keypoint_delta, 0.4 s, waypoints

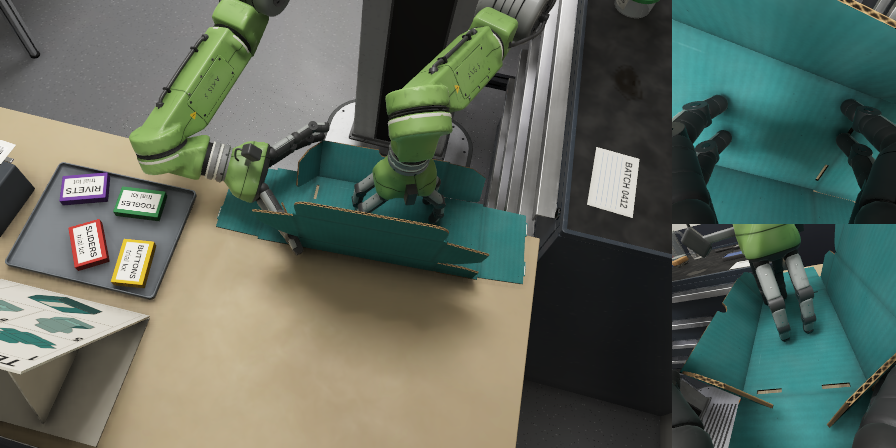R -12 785 476, 95 29 -12, -18 17 -97, 126, tips 19 -101 127, 18 108 124, -18 100 132, -18 -102 129. L 116 824 460, 0 100 -1, 99 1 13, 99, tips 18 58 146, 18 -58 147, -18 -59 147, -18 60 146. Base. Camera 841, 2 88 47, 100 -2 0

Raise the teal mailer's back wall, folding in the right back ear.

R506532511499517495504468489t500499500i500498497m500506492r500499500 L501510500495499502504500506t501499500i500500501m500501499r500490501 B500501500
